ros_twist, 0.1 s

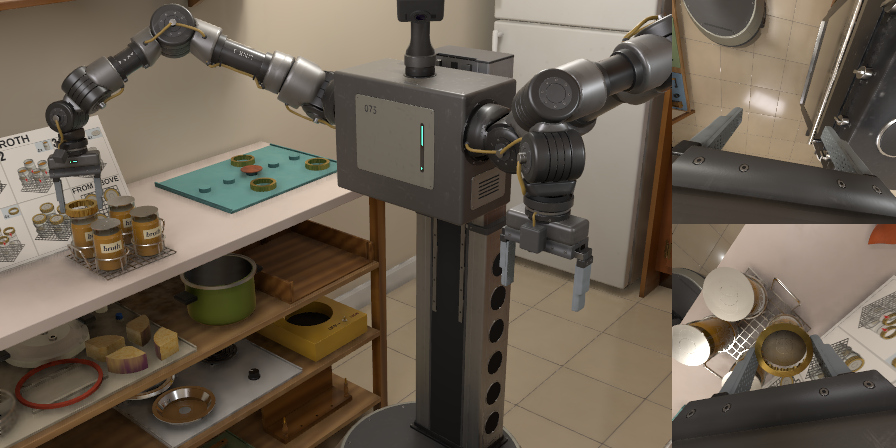R 555 -587 132, 6 10 -99, 85 -53 0, 71. L 375 510 228, 0 0 -100, 0 100 0, 110. Base. Camera 1330 1070 801, -64 -67 -39, -71 70 -4

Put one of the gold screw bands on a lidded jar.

right_twist: {linear: {x: 0.002, y: 0.001, z: -0.021}, angular: {x: 0.00, y: 0.00, z: 0.00}}
right_gripper: {position: 0.059}
left_twist: {linear: {x: 0.000, y: 0.000, z: 0.000}, angular: {x: 0.00, y: 0.00, z: 0.00}}
left_gripper: {position: 0.110}
cmd_vel: {linear: {x: 0.000, y: 0.000}, angular: {z: 0.00}}
